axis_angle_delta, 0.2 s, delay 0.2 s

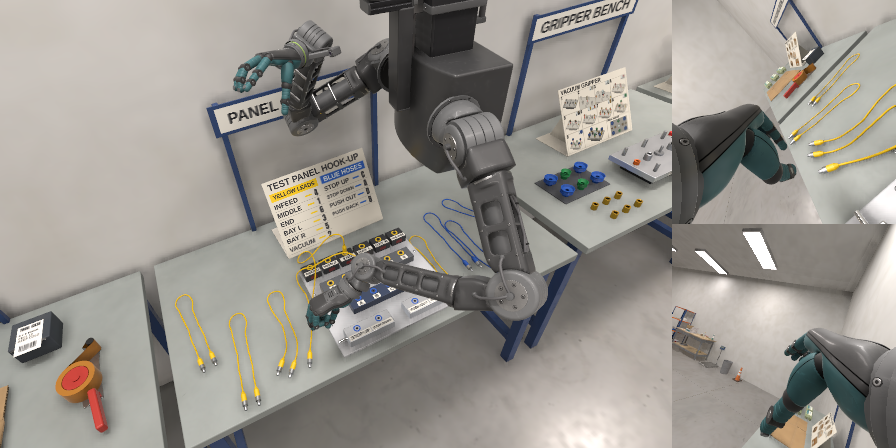R 439 58 736, 47 60 -65, 63 28 72, 96, tips 15 -12 123, 21 106 124, 4 106 125, -13 107 122. L 436 273 170, 25 15 -96, -97 0 -25, 14, tips 15 -26 124, 15 -68 125, 7 -43 74, -10 -40 66. Base. Camera 481 895 1109, -14 -72 -68, -96 27 -9

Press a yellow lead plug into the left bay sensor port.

right position: 0.0 0.0 0.0
left position: 1.4 -0.4 -3.5; rotation: 0.96 0.26 -0.09 17.6; gripper: 1.4; thumb: 0.0 0.0 0.0; index: 0.0 0.1 0.0; middle: 0.0 0.0 0.0; ring: 0.0 0.0 -0.1
base: 0.0 0.0 0.0
